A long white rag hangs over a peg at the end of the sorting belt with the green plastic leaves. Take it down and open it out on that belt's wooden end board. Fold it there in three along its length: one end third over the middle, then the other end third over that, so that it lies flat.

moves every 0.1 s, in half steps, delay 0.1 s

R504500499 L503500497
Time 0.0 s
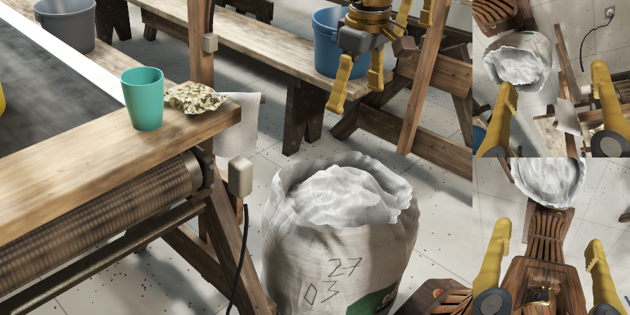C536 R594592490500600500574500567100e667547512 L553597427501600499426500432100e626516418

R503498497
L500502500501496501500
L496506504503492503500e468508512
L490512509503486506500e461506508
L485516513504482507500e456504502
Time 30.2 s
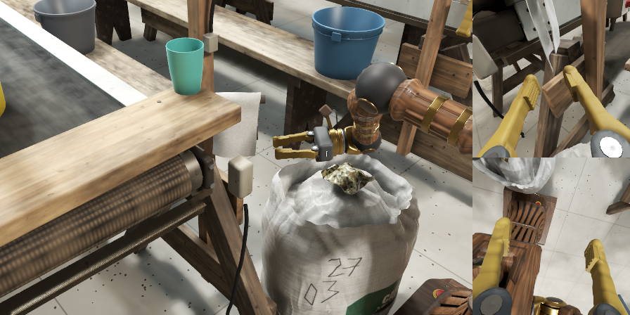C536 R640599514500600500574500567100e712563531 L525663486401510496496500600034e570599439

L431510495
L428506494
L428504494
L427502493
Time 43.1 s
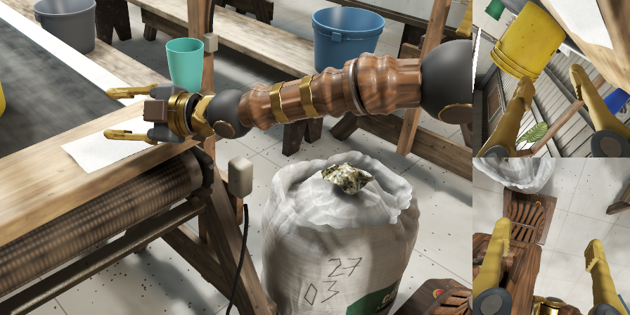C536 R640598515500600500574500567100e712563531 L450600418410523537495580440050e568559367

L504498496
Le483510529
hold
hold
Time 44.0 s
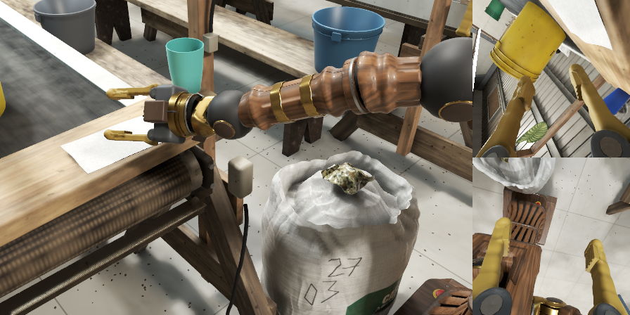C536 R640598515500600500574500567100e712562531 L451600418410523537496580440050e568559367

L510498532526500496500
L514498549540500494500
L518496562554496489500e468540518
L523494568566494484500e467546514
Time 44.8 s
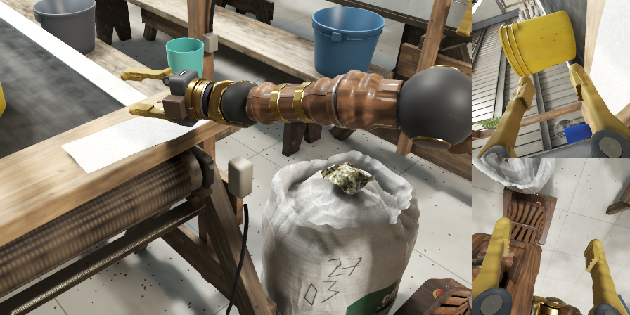C536 R640598515500600500574500567100e712563531 L457598439409512541517598507050e562569364

L541496533586478450500e470554505
L545500524584478444500e474550504
L551502518577480439500e477546504
L559502515570484437500e481540503
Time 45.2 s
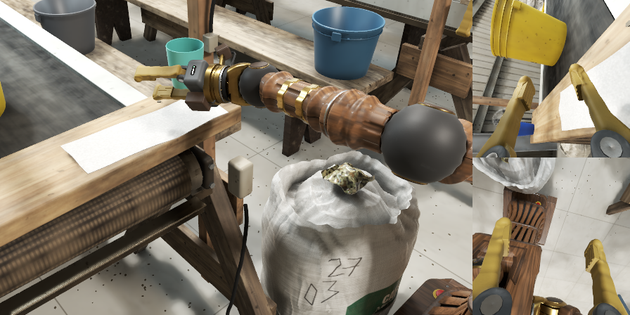C536 R640598515500600500574500567100e712563531 L464599444410522536541571558050e559578359

L563498513562490437500e486536502
L567494512556494439500e489530502
L567490509547498445500e490524504
L566488508538502453500e493516504
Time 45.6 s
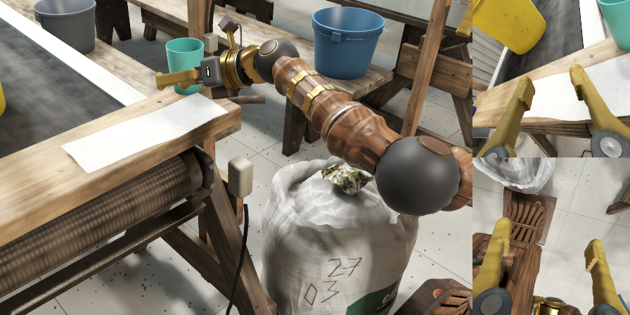C536 R640598515500600500574500567100e712563531 L475599447419541543556527578050e558585355

L561484505529504461500e492510509
L551484503523504469500e494506511
L537488502515504478500e493500517
L521492500e493496519
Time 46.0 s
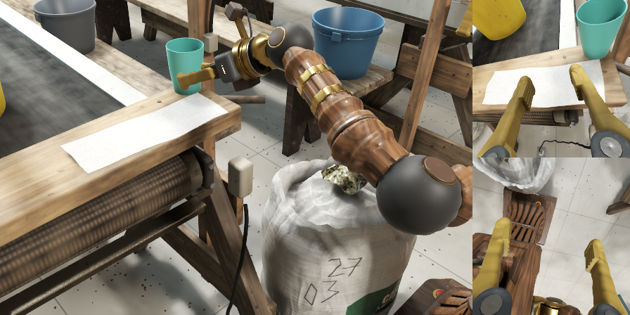C536 R640599515500600500574500567100e712563531 L484596447430549552560502580050e558589352

L510496499503502495500
hold
hold
hold
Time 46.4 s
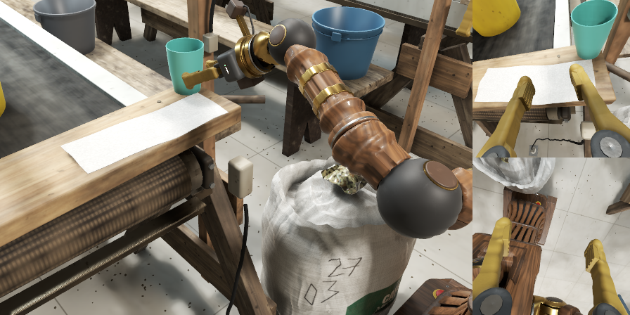C536 R640598515500600500574500567100e712563531 L485596448432550553561500579050e558589351

L504522526507508507486
L508546554512516513500
L510568574516522518500
L513568577517522519500
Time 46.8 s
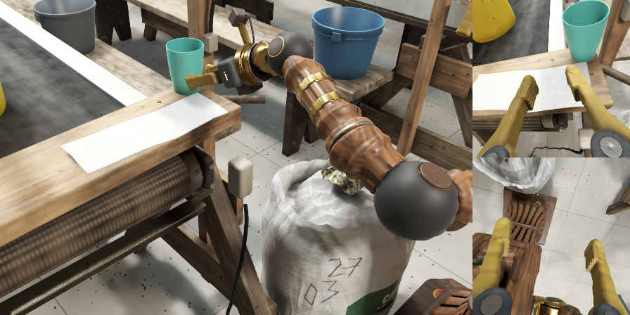C536 R640598515500600500574500567100e712563531 L485603455433543560567500575036e557591353

L512566570516520518500
L511564560513518515500
L505562541508514509500
L502554523
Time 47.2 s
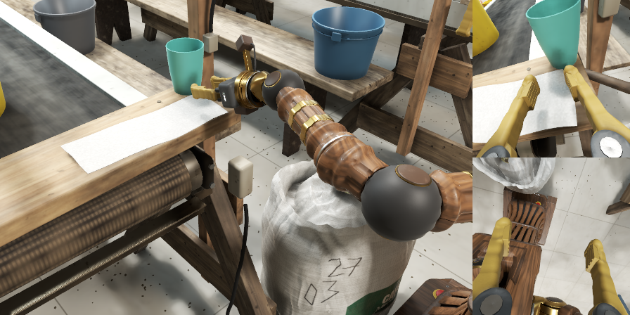C536 R640598515500600500574500567100e712563531 L486614467436532570574500567036e554595357

L501534510
hold
hold
hold
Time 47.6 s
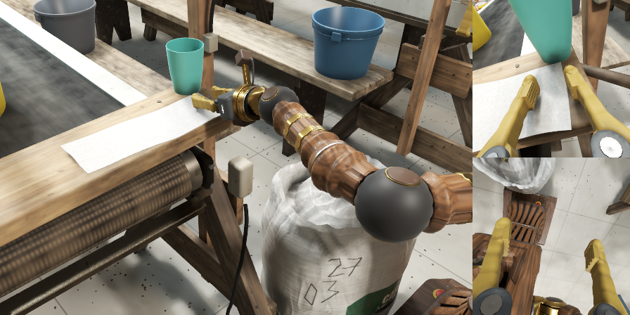C536 R640598515500600500574500567100e712563531 L486619468437531571575500566036e554597358

L503500497
L503502497
L503504497
L502506496
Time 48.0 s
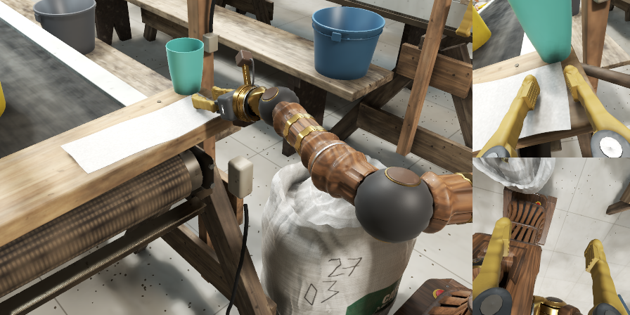C536 R640598515500600500574500567100e712563531 L486619468437531571575500566036e554597358

L502508496
hold
hold
hold
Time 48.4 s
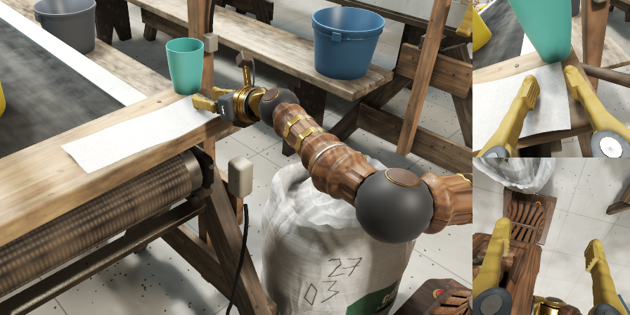C536 R640598515500600500574500567100e712563531 L486619468437530572575501566036e554597358

L500508497500498497470
hold
hold
L504508499
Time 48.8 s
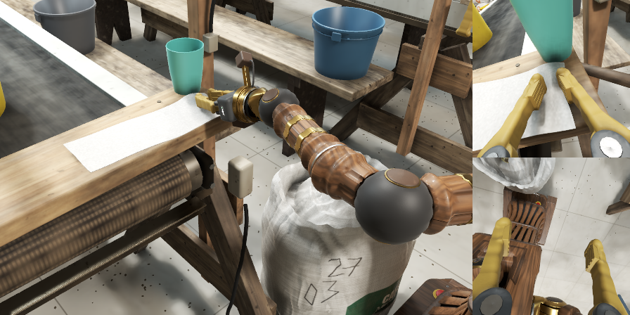C536 R640598515500600500574500567100e712563531 L486619468436530571575500567004e554597358

hold
hold
hold
hold
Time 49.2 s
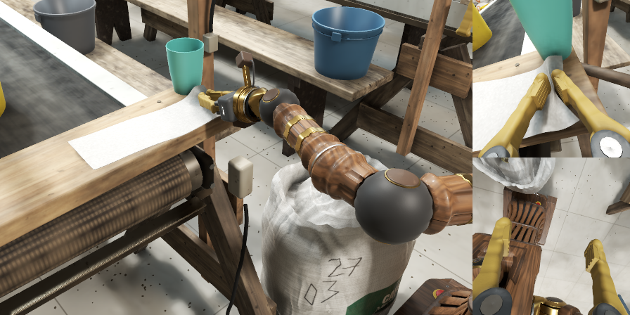C536 R640598515500600500574500567100e712563531 L486619468436530571575500567004e554598358

L503508497
hold
hold
L495480491503502492500
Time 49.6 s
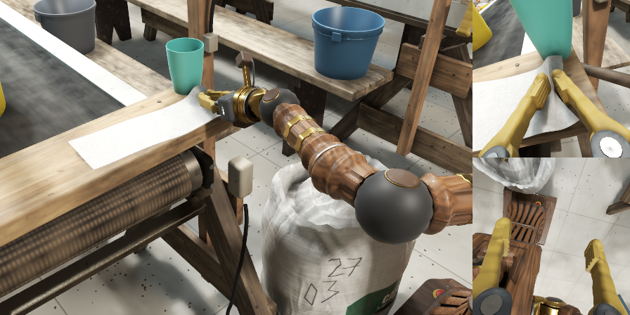C536 R640598515500600500574500567100e712563531 L486619468436530571575500567004e554598358

L485464484509504484500
L476450473518504476500
L474452467524502470500
L471460464527502468500
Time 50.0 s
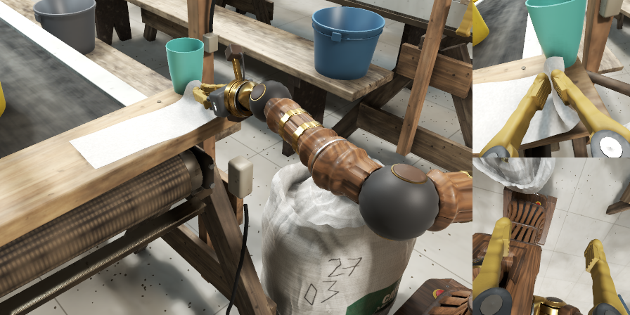C536 R640598515500600500574500567100e712563531 L482613465442532575575485564003e555594356

L470468463529502466500
L468476464529502466500
L468484464532502466500
L469492466530502465500
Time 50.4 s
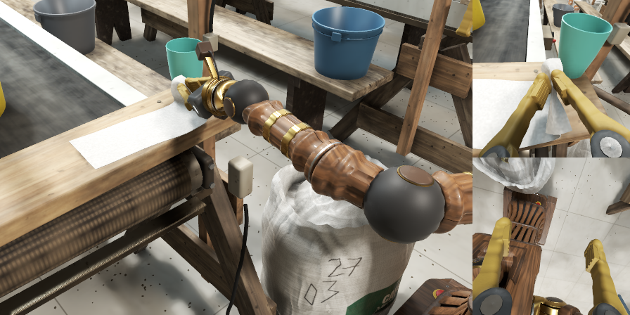C536 R640598515500600500574500567100e712563531 L475609459449529581570458558003e555595354

L468498464530502465500
L467502463530502465500
L465506461530500465500
L464510460530500465500
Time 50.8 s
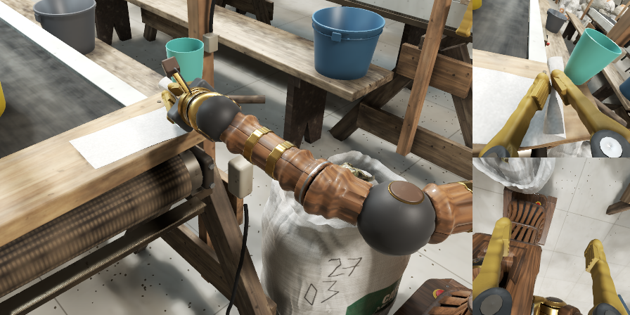C536 R640598515500600500574500567100e712563531 L468609452456524586558434548003e554601355

L463514461529500466500e479540551
L461522460530500468500e477548558
L464530460526500469500e478544562
L476526470518500478500e484532557
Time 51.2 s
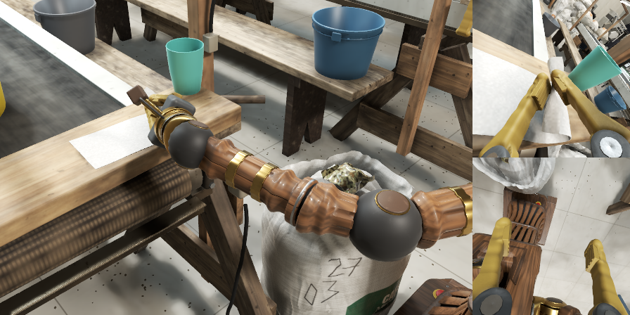C536 R640599515500600500574500567100e712563531 L461613445460517590543417535003e552608359

L492510485
hold
hold
hold
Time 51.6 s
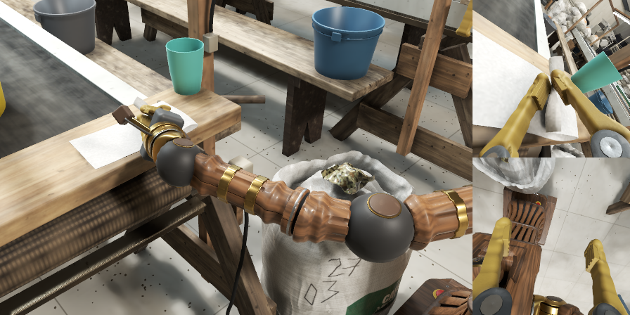C536 R640598515500600500574500567100e712563531 L459615444461515591539413531003e552610361

hold
hold
L504498499
hold
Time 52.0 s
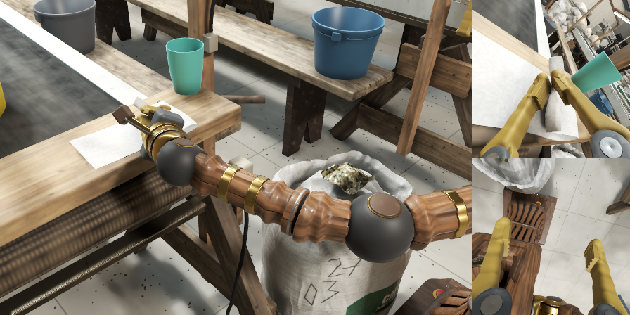C536 R640598515500600500574500567100e712563531 L459615444461515591539413531003e552610361

hold
L504498499
hold
hold
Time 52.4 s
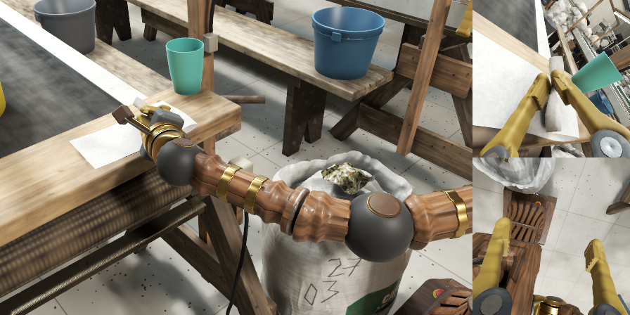C536 R640598515500600500574500567100e712563531 L459615444461515591539414531003e552610361

hold
L506498497500500500533
hold
hold
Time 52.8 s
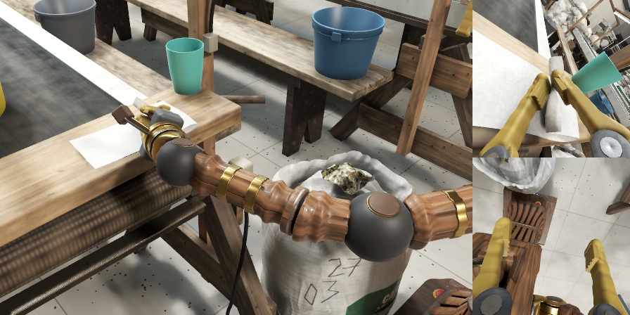C536 R640598515500600500574500567100e712563531 L459615444461516591539414532016e552610361

hold
hold
hold
L500496494
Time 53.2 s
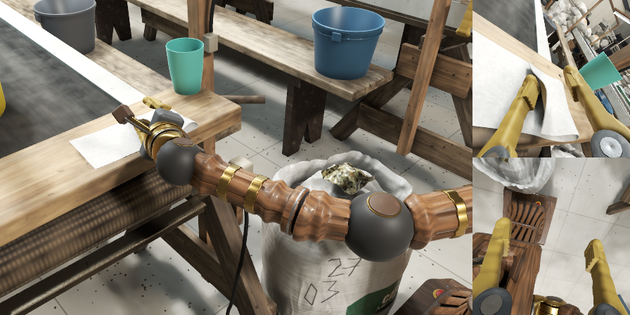C536 R640598515500600500574500567100e712563531 L459615444461515591539413531035e552609361

L492488485
Re481508506 L487480479e487504555
Re480508507 L486474475500498500500e487504557
L487476477494498505500
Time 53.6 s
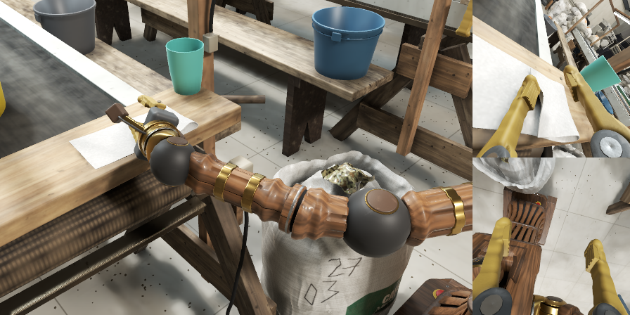C536 R640598515500600500574500567100e712563531 L456612441461516591539414532036e551609364

L487478477488498516500
L490476480479500527500
L491476478475500533500
L493480477473498532500
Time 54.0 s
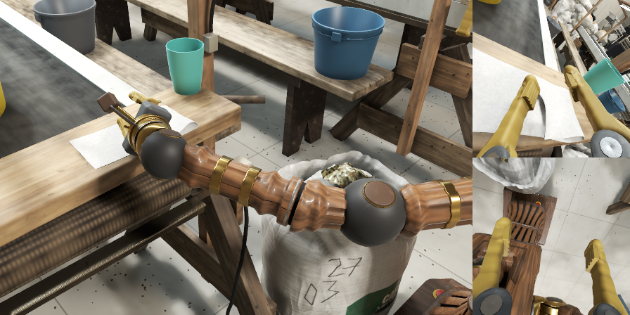C536 R640598515500600500574500567100e712563531 L453608437458520589550423541036e550607367

L494482476471496531500
L496484474469494528500
L499488472467494526500
L499492469467492526500
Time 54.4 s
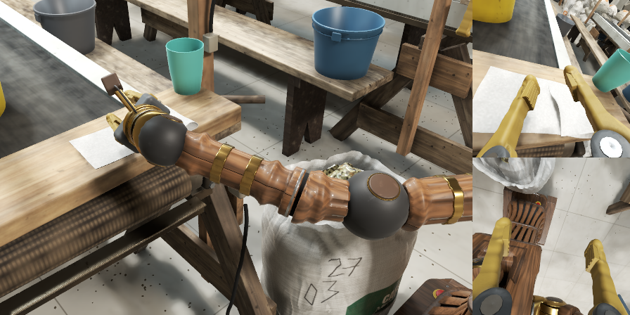C536 R640598515500600500574500567100e712563531 L451606433452528583561442555036e551603365

L499494469467492526500
L499494469467490526500
L499492469467490526500
L499492469467492526500
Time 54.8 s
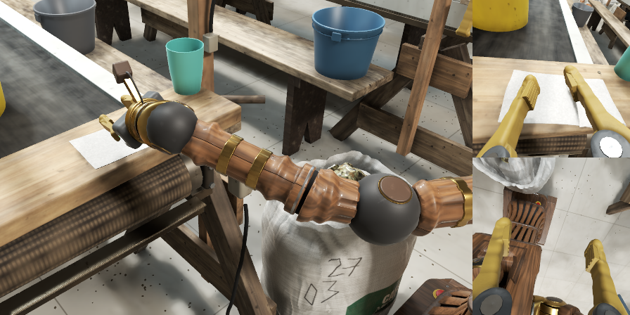C536 R640598515500600500574500567100e712563531 L449605428442536573565466568036e553601360

L498492467466492525500
L497494470466492525500
L496492469466490525500
L499494474473494521500
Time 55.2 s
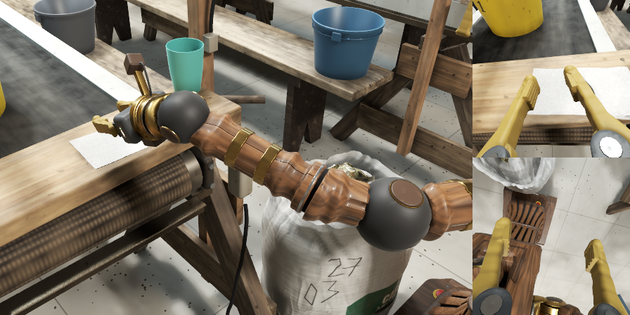C536 R640598515500600500574500567100e712563531 L448604422433540562565491576036e554600356

L502494485
hold
L504498496499498501500
hold
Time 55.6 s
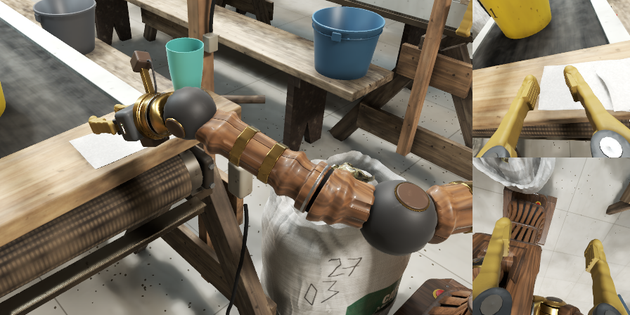C536 R640598515500600500574500567100e712563531 L448604421430541559564500577036e555599355

hold
hold
L481520506505504503500
L457540512509508510500
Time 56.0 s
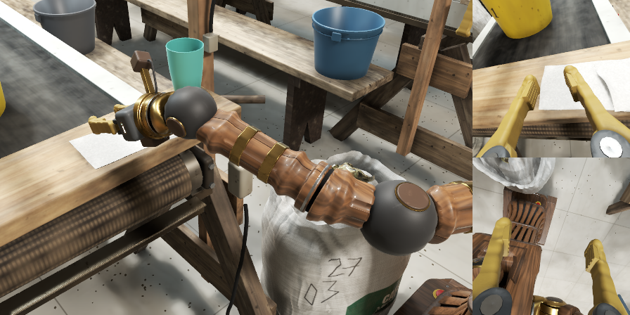C536 R640598515500600500574500567100e712563531 L447604421430540559564500577036e554600356

L445558514511510512500
L454560512511508512500
L473556508
L488552508
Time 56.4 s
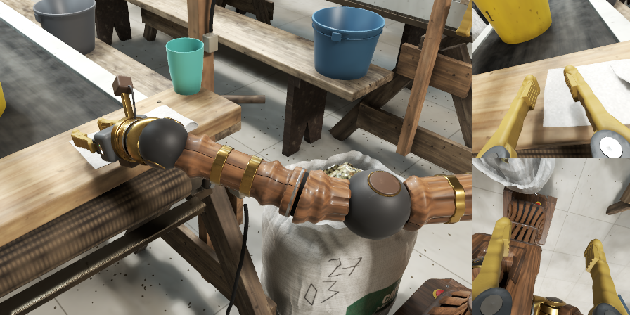C536 R640598515500600500574500567100e712563531 L437615423431532565568499573036e550605368

L501534504
hold
hold
L513498499
